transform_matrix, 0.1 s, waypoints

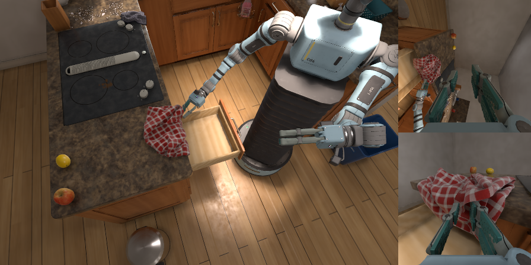R 391 -530 905, 96 -24 -13, -24 -97 1, 22. L 553 -44 1353, 39 -89 -24, 23 -16 96, 30. Camera 923 -159 1970, -39 -20 -90, -45 89 0
right matrix: 0.123 -0.244 0.962 0.391 -0.025 -0.970 -0.243 -0.530 0.992 0.006 -0.125 0.905; gripper: 0.022
left matrix: 0.890 0.227 0.394 0.553 0.434 -0.161 -0.887 -0.044 -0.138 0.960 -0.242 1.353; gripper: 0.030

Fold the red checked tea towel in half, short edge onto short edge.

right matrix: 0.117 -0.245 0.963 0.391 -0.029 -0.970 -0.243 -0.531 0.993 0.000 -0.120 0.905; gripper: 0.000
left matrix: 0.890 0.227 0.394 0.554 0.434 -0.161 -0.887 -0.045 -0.138 0.960 -0.242 1.353
